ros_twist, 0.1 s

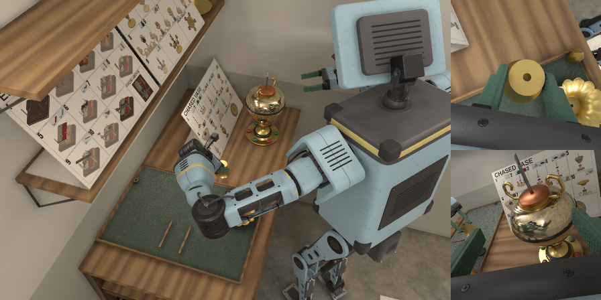R 462 -95 325, 53 81 -25, 79 -58 -20, 110. L 367 368 170, 7 -59 -80, -99 -11 0, 43. Base. Camera -439 818 1274, 58 -34 -74, -51 -86 -1

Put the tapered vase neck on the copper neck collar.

right_twist: {linear: {x: 0.000, y: 0.000, z: 0.000}, angular: {x: 0.00, y: 0.00, z: 0.00}}
right_gripper: {position: 0.110}
left_twist: {linear: {x: 0.013, y: -0.082, z: 0.169}, angular: {x: 0.00, y: 0.00, z: 0.00}}
left_gripper: {position: 0.033}
cmd_vel: {linear: {x: 0.000, y: 0.000}, angular: {z: 0.00}}
